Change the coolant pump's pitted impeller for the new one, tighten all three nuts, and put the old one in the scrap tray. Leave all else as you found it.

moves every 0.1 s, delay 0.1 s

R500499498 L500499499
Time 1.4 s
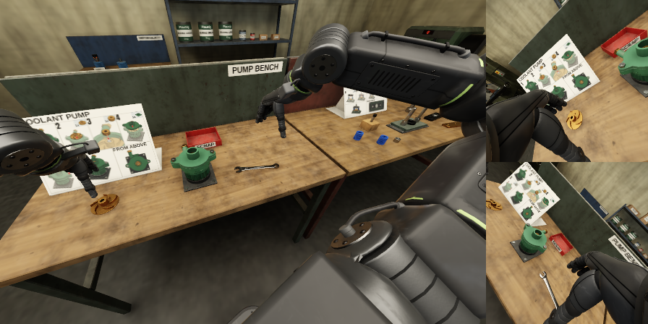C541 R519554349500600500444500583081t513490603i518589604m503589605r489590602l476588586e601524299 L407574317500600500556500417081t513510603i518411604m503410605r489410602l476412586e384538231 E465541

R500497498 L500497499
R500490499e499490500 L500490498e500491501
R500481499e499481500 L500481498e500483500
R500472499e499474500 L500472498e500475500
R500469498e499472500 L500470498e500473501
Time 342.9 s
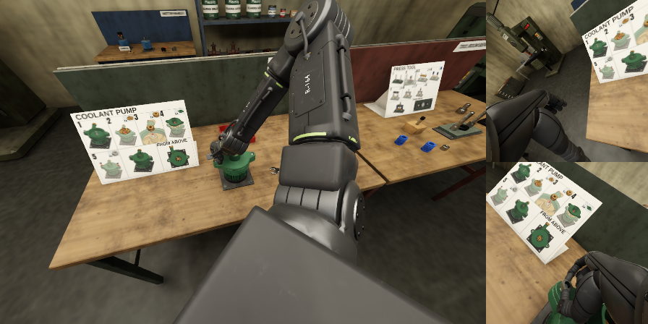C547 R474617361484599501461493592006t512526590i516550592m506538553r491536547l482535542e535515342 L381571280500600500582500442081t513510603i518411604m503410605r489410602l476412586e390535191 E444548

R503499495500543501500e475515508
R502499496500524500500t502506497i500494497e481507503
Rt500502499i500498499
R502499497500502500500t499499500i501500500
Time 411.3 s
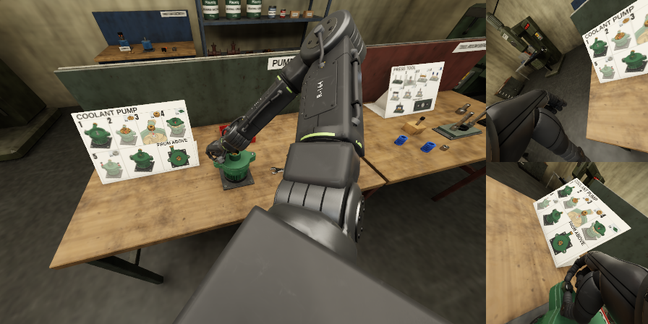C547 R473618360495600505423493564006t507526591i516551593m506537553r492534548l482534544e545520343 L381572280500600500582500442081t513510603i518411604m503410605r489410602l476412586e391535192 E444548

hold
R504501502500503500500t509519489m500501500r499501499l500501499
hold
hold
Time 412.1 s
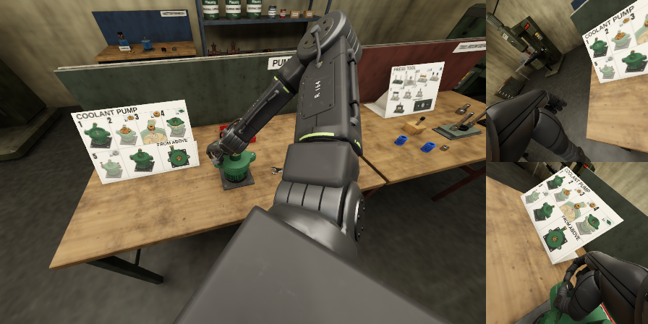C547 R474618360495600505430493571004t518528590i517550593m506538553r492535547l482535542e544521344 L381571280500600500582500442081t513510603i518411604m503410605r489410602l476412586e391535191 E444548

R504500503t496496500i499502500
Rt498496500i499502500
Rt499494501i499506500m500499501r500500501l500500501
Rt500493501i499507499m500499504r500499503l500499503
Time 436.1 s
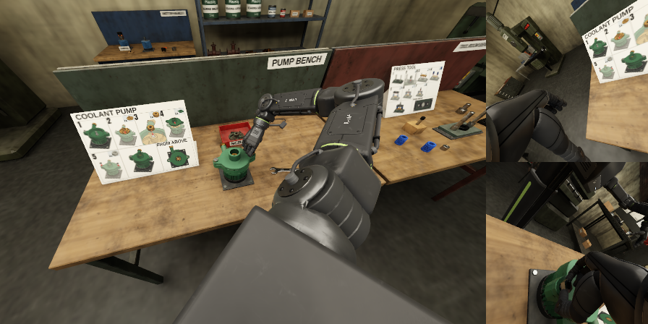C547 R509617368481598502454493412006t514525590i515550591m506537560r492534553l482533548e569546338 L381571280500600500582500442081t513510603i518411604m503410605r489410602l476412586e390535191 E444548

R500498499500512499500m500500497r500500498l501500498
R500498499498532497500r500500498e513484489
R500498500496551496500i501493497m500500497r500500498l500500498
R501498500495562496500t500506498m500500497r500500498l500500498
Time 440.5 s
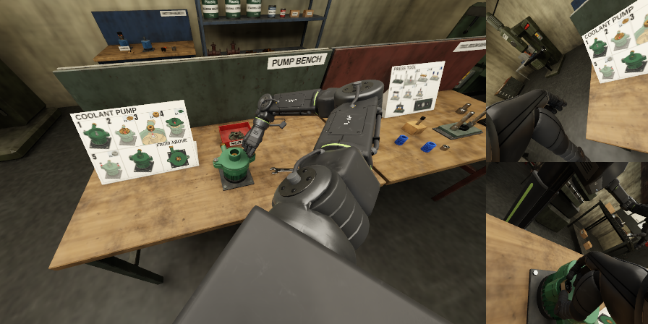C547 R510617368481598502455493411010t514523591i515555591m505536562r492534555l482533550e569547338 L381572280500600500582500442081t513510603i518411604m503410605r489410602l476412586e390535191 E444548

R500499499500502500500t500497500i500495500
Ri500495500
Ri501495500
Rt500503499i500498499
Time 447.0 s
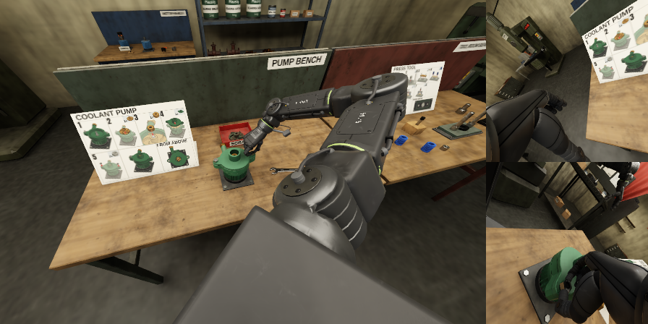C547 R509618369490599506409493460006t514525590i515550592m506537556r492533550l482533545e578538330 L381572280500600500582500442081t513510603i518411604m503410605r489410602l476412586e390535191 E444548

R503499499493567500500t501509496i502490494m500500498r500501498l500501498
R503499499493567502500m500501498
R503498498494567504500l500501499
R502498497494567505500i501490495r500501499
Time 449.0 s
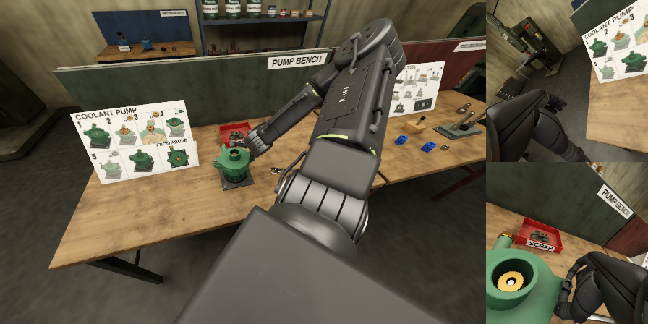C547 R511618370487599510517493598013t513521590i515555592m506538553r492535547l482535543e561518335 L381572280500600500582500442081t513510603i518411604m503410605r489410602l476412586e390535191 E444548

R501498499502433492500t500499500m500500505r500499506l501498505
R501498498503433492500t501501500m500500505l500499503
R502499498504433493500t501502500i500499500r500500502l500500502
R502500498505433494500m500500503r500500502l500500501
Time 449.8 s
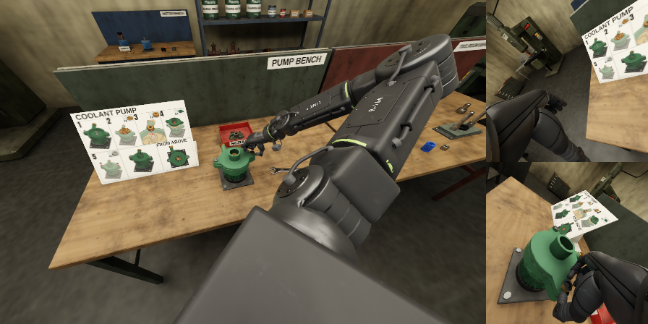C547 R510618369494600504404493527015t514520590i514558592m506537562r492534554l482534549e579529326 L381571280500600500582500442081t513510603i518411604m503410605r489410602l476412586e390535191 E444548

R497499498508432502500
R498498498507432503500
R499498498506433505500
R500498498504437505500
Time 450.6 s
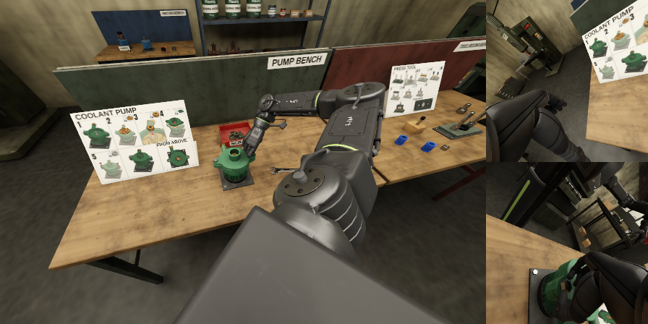C548 R510618368481598502454493411014t514521590i514557592m506537562r492534555l483532550e570548337 L381572280500600500582500442081t513510603i518411604m503410605r489410602l476412586e390535191 E444548

R500499498500501500500i500495500
R500499498500502500500t500497500i501495500
Ri501495500
Rt500499500i500499500
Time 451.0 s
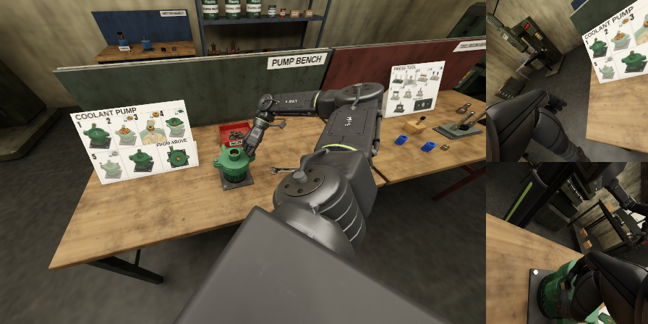C547 R509618368481598502454493411008t514524591i515552592m506537562r492534555l483532550e570548338 L381571280500600500582500442081t513510603i518411604m503410605r489410602l476412586e390535191 E444548

Rt500505499i500497498m500500499l500500499
Rt501508497i501494496m500500497r500500497l500500498
Rt501506497i501495497
Rt501506498i501494497m500500497l501500498
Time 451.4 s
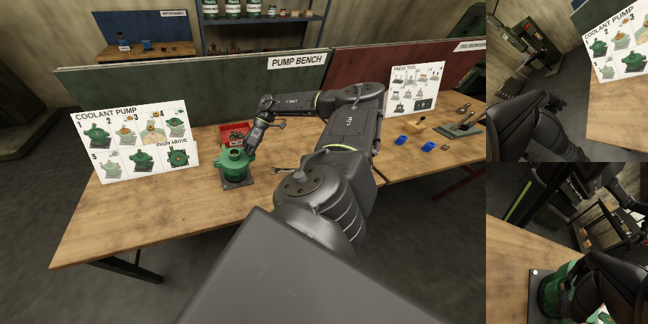C547 R509617368481598502454493412007t514524590i515550591m506537560r492534553l482532549e570548337 L381571280500600500582500442081t513510603i518411604m503410605r489410602l476412586e390535191 E444548

R501499499499512499500m500500497r500500498l501500498
R501499500498532497500r499500498
R501500500496551495500m500500497r499500498l500500498
R501499500495562495500t500506497i501492496r500500498l500500498e525476477
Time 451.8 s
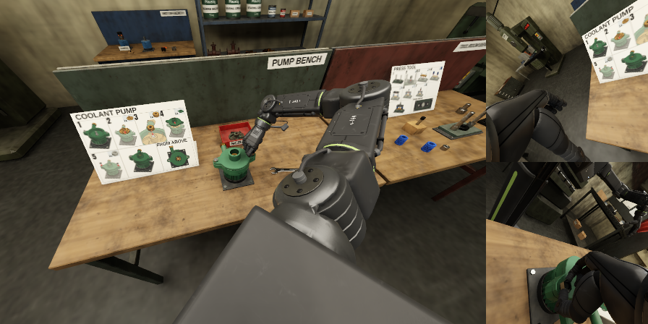C547 R509618369485599505430493429007t515525590i515550592m506537557r492534551l483533547e573544335 L381571280500600500582500442081t513510603i518411604m503410605r489410602l476412586e390535191 E444548

R501499500494566497500t500507497i502491496m500500498r500500498
R501499500493567499500t501508497i502491495m500500498r500501498l500500498
R502499500493567500500t501509497i502490495m500500498r500501498
R503499499493567501500l500501499
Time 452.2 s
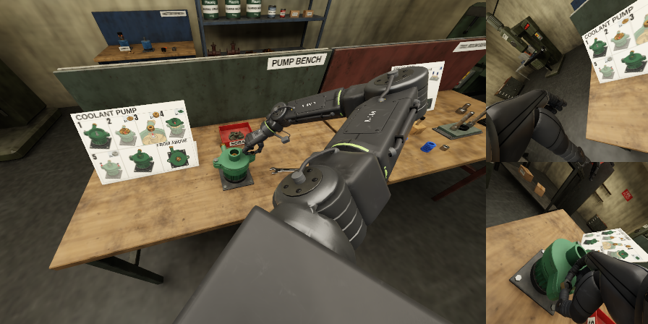C547 R510618370493600506401494488006t514525590i516550591m506537554r492534549l482533545e579538329 L381572280500600500582500442081t513510603i518411604m503410605r489410602l476412586e390535191 E444548

R503498499493567503500m500501499r500501499l500501499
R502498498494566505500
R501499498495566506500
R502499498496566506500
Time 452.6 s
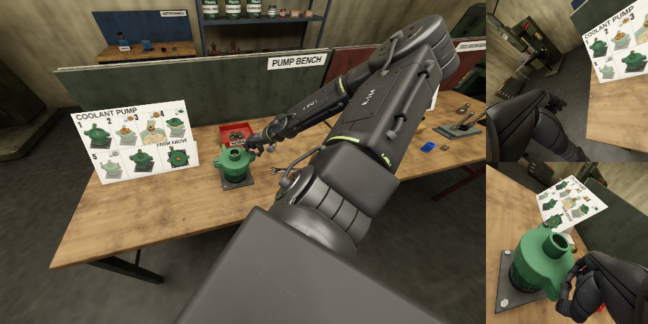C547 R510618370493600502422493562006t514526590i515550592m506538553r492535548l482534543e573521327 L381572280500600500582500442081t513510603i518411604m503410605r489410602l476412586e390535191 E444548

R502500497497566506500
R503500496498566506500e470500517
R503500496499567507500e481513518
R503500495500567507500e490527520
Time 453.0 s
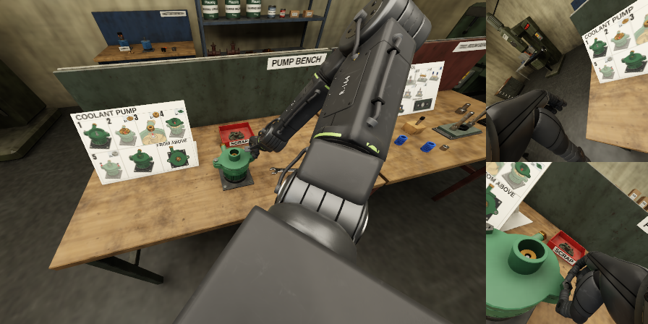C547 R510618370487599506487492599006t513525591i515549592m506538553r492535548l482534543e559513333 L381572280500600500582500442081t513510603i518411604m503410605r489410602l476412586e390535191 E444548

R503500495501555505500e497532518
R502500495500535502500e500525512
Rt501505498i501495497
R501500497500505500500t499500500i500499500
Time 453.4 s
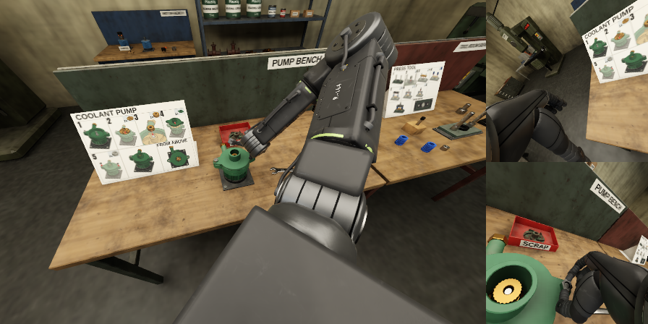C548 R511618369488598514544493590006t514525590i515550592m506538553r492535548l482534543e557521338 L381572280500600500582500442081t513510603i518411604m503410605r489410602l476412586e390535191 E444548

Rt499499500i500501500
R501500498501498500500t499497501i500501500
R500500498500486499500i500501499
R499500500499466497500t499496500i499502499
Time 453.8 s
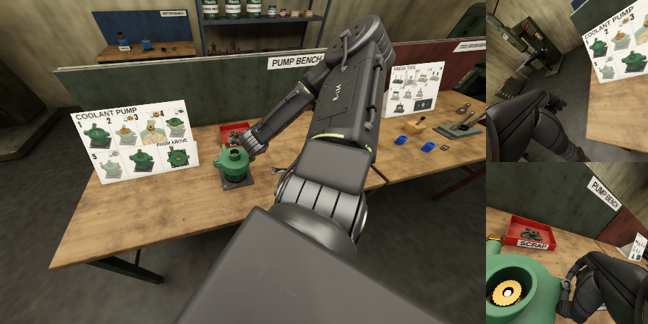C547 R511618369488598514542493590009t514524590i515552592m506538553r492535548l482534543e557521338 L381572280500600500582500442081t513510603i518411604m503410605r489410602l476412586e390535191 E444548

R499499500499448495500t499492501i499507499m500499503r500499502l500500502e501471484
R500499500500438493500t499492501m500498506r500499505l500499503
R501499499501434492500t500493501i500504500m500498506
R501499499502433492500i500501500m499500505l500500504
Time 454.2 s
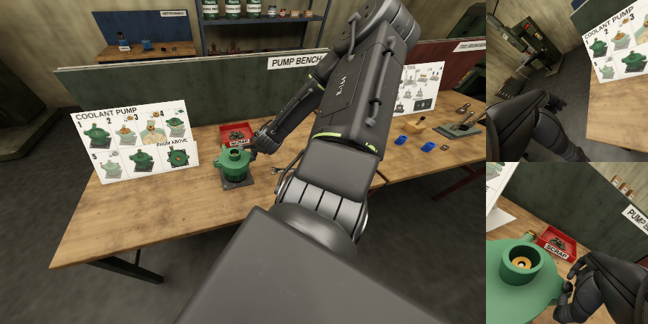C547 R510618370488599505479492597018t513517591i514559591m506536558r492534552l482533546e559513333 L381571280500600500582500442081t513510603i518411604m503410605r489410602l476412586e390535191 E444548

R502499499504433493500t501501500m499500504r500500502
R502499498505434494500t501505500l500500503
R503500498506435494500m500500502r500500502
R502500498507434495500
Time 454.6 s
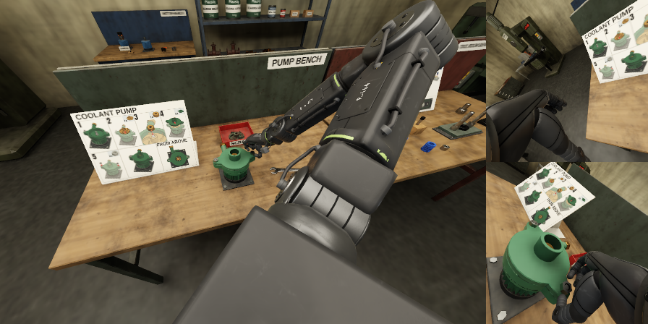C547 R510617370493600503417492555016t514519591i514559591m505536562r492534554l482533549e574521327 L381571280500600500582500442081t513510603i518411604m503410605r489410602l476412586e390535191 E444548

R500501498507433497500r500500502
R498500497507432499500
R497499497507432501500
R498498498507432502500
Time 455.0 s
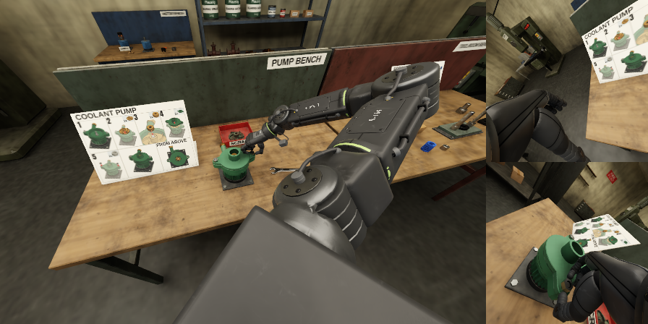C547 R510618369493600506401493490015t514520591i514559591m505536562r492534555l482533550e580536326 L381571280500600500582500442081t513510603i518411604m503410605r489410602l476412586e390535191 E444548

R499498498507433504500
R500499497506433505500
R500499497504443505500
R500499498502464503500
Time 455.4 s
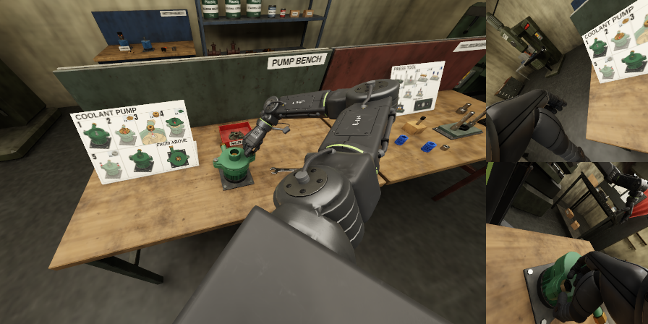C547 R509618369484599505437493423015t514520591i514559591m505536562r492534556l482533550e574545334 L381571280500600500582500442081t513510603i518411604m503410605r489410602l476412586e390535191 E444548

Rt500504500i500495500
R500499498500496500500
Rt500504500i500495500
R500499498500502500500i500495500
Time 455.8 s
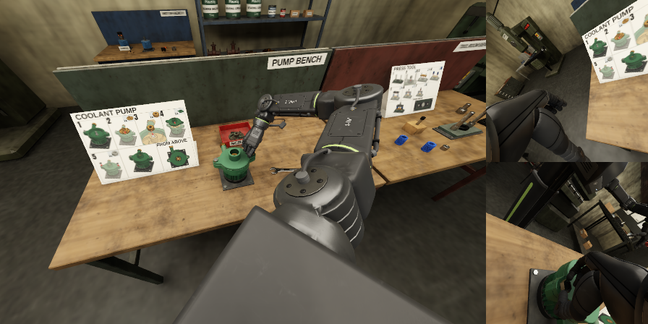C547 R509618368481598502455493411010t514523591i515554592m505536562r492534556l482533550e570549338 L381571280500600500582500442081t513510603i518411604m503410605r489410602l476412586e390535191 E444548

R500499499t500498500i501495500
Ri501495500
hold
Rt500504499i500497498m500500499r500500499
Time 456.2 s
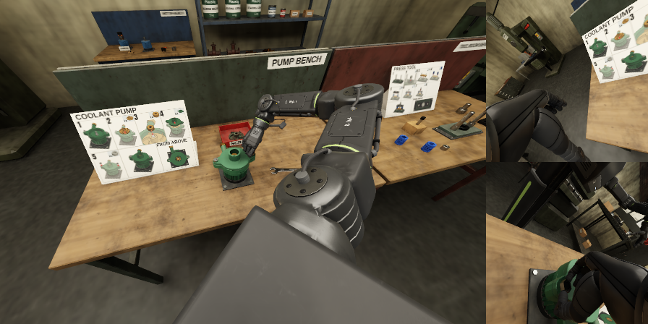C547 R509618368481598502454493412009t514522591i515550592m505536562r492534556l482533550e570549338 L381571280500600500582500442081t513510603i518411604m503410605r489410602l476412586e390535191 E444548

Rt501508497i501494496m500500497r500500497l501500498
Rt501505498i501497497
Ri501496498m500500497
Rm500500497r500500498l501500498
R501499498500510499500t500502499r500500498
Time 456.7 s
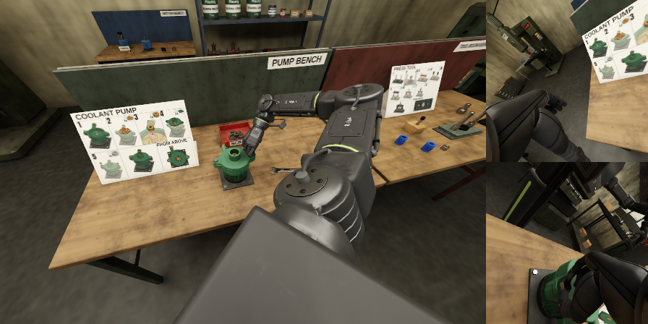C547 R509618368481598502454493412006t515525590i516551591m505536559r492534553l482533548e570549338 L381571280500600500582500442081t513510603i518411604m503410605r489410602l476412586e390535191 E444548

R501499499498530497500m500500497r500500498l500500498
R501499499496549496500t500502499r500500498l500500498
R501499499495561496500t501503498i501494497m500500497r500500498
R502499499494566497500t501505498i501493497r500500498l500501498
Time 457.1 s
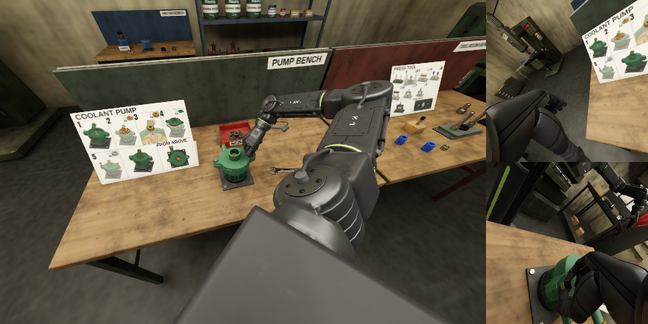C547 R509618369485599505432493427006t514525590i516550592m505536556r492534551l483533546e573545335 L381571280500600500582500442081t513510603i518411604m503410605r489410602l476412586e390535191 E444548

R502499499493567498500t501506498i501492496m500501498r499501498e519472477
R502499499493566499500t501507497
R502499499493565501500i501491495m500501499l500501499
R503498499494565503500i502491495r500501499
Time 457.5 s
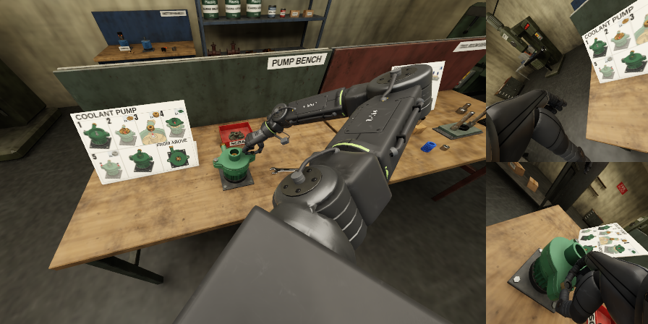C547 R510618370494600505400494496006t514525590i515550591m505537553r492535548l482534544e580536327 L381572280500600500582500442081t513510603i518411604m503410605r489410602l476412586e390535191 E444548

R502498498494565505500
R502498498495566506500r500501499l500501499
R501498497496566506500
R502499497497566506500
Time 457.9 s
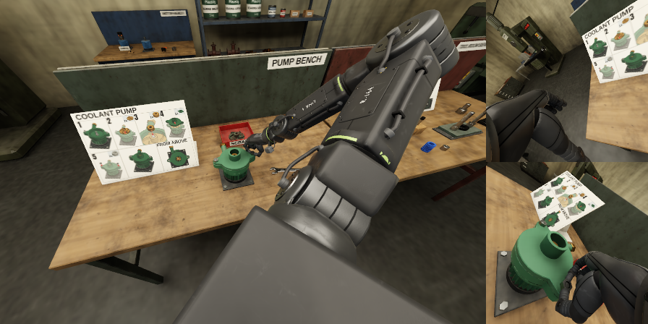C547 R510618370493600502425493566006t514526590i516550592m505538553r492535547l482535543e569517328 L381572280500600500582500442081t513510603i518411604m503410605r489410602l476412586e390535191 E444548

R502499496498566506500e464495517
R503499496499567507500e476508518
R502499496500567507500e486521519
R502499495500559506500e494528518
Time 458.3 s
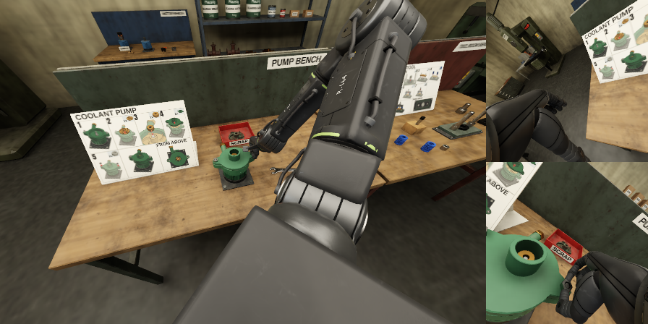C547 R510618370487599507493492599006t513525590i516550592m505538553r492536547l482535542e556513334 L381571280500600500582500442081t513510603i518411604m503410605r489410602l476412586e390535191 E444548

R502499496500539503500
R501499497500520501500t502504498i501494497
Rt500501500i500499500
R501499497501501500500t500499500i500501500
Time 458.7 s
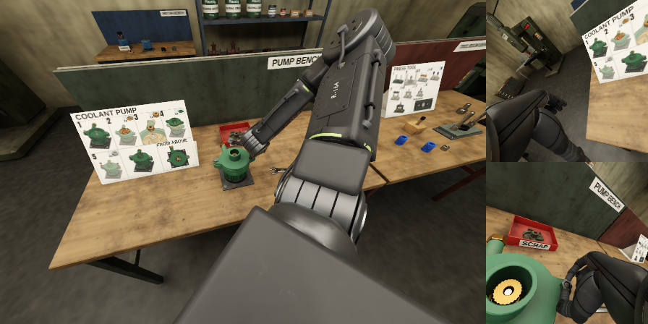C547 R511618369488598514546493589006t513526590i516550592m505538553r492536547l482535542e555520339 L381572280500600500582500442081t513510603i518411604m503410605r489410602l476412586e390535191 E444548

R501499497500498500500t500498500i500501500
R501499498500490499500t500497500i500501499
R500499500499471497500t500496500i500501499
R499499500500452495500t500494501i499506499m500499503r500500501l500499502e501475486
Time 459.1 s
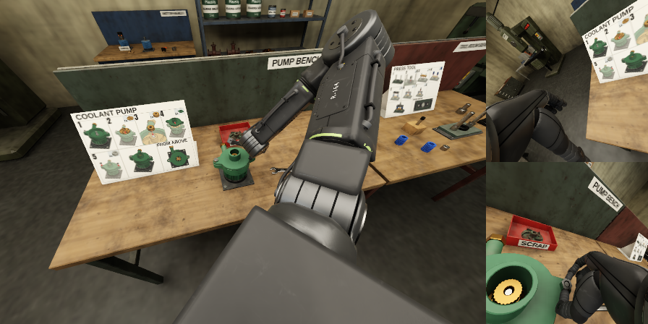C547 R511618369488598514543493590009t513524590i516553592m505538553r492536547l482535542e555520339 L381572280500600500582500442081t513510603i518411604m503410605r489410602l476412586e390535191 E444548

R499499500500439493500t500494501m500499506r500499503l500499503
R500499499501434493500t500494501i499504500m500499506r500497504l501498505
R501499499502433492500i499501500m500500505r500499505l500499503
R502500499503434493500t500499500m500500504l500500503
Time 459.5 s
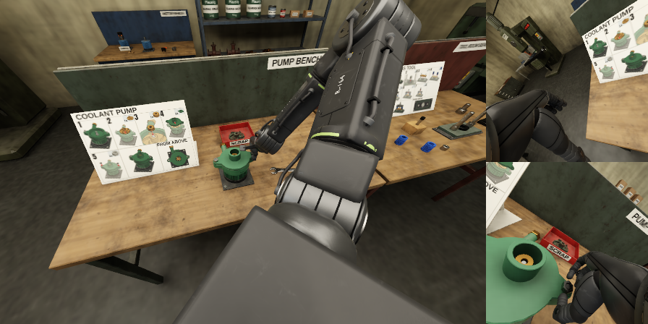C547 R510618370488599506482492598017t513518590i515558592m505536558r492534550l482534545e557513334 L381572280500600500582500442081t513510603i518411604m503410605r489410602l476412586e390535191 E444548

R502500499504436493500t501504500r500501503l500500502
R502500499505437494500r500500502
R502500499507436495500m500500501r500500502
R500501499507435497500l500500501
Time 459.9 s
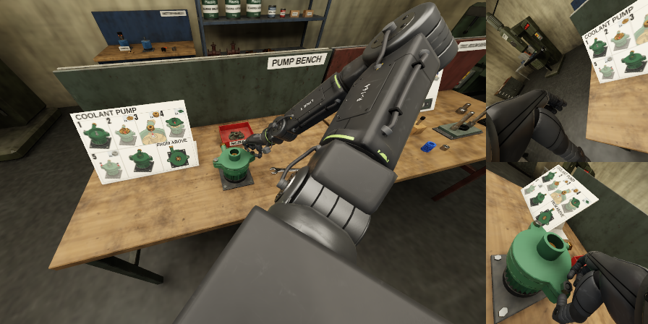C547 R510618370493600503414493551015t514519591i514558592m505536562r492534554l482533549e577525326 L381571280500600500582500442081t513510603i518411604m503410605r489410602l476412586e390535191 E444548

R499500499508433499500r500500501
R497499498507433500500
R497498498507432502500
R498498497507433503500
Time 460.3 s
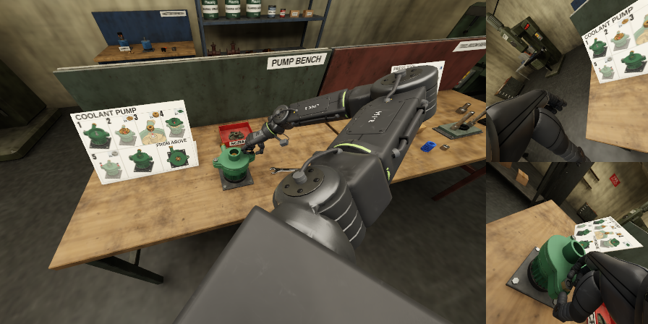C547 R510618369492599506403494476014t514520591i514558591m505536562r492534555l482533550e579541329 L381571280500600500582500442081t513510603i518411604m503410605r489410602l476412586e390535191 E444548

R499498497506433505500
R500498497504438505500
R499498498502457504500
Ri500497500l501499501
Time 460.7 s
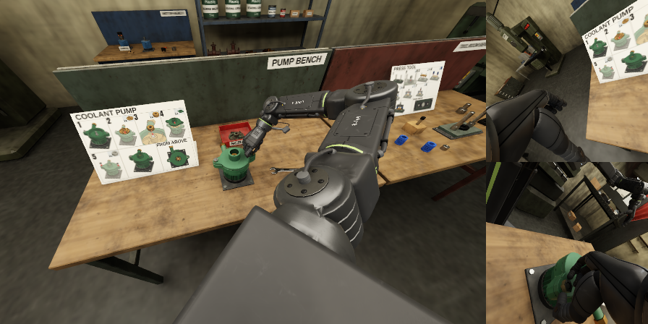C547 R510618368484599504440494421015t514520591i514558592m505536562r492534555l482533550e572547335 L381571280500600500582500442081t513510603i518411604m503410605r489410602l476412586e390535191 E444548

R499499499500494501500i501495500
hold
R500499498500502500500i501495500
Ri500495500
